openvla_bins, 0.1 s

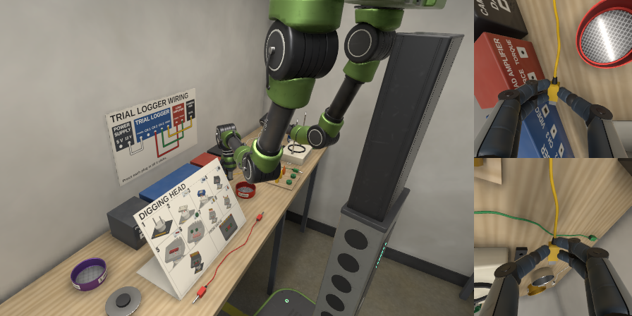R 167 -49 1552, -29 55 79, -94 -31 -12, 8, tips 0 -13 144, 12 12 146, -12 13 146. L -61 84 1262, -22 62 75, 47 74 -48, 9, tips 0 14 144, 12 -12 146, -12 -12 146. Base. Camera 766, 4 -88 -47

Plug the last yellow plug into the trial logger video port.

122 128 124 133 115 112 0 128 128 128 128 128 128 128 128 128 126 127 126 127 143 138 0 128 128 128 128 128 128 128 128 128 128 128 128
